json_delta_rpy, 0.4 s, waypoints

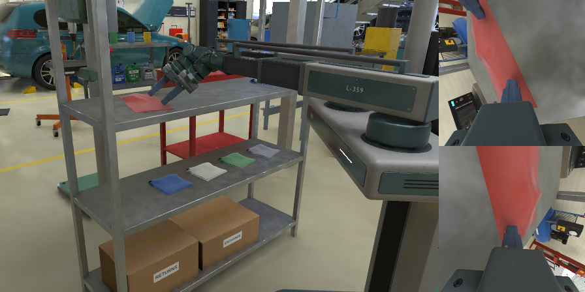R 759 -533 969, 72 14 -68, 66 13 74, 0. L 675 -377 971, 74 -4 -67, -67 3 -74, 0. Camera 447 947 1280, 1 -94 -34, -100 -2 3

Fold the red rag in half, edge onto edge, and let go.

{"right": {"position": {"x": 0.4, "y": -0.6, "z": -1.3}}, "left": {"position": {"x": 0.2, "y": -0.5, "z": -1.7}, "rotation": {"roll": 0.0, "pitch": -0.1, "yaw": 0.0}}}
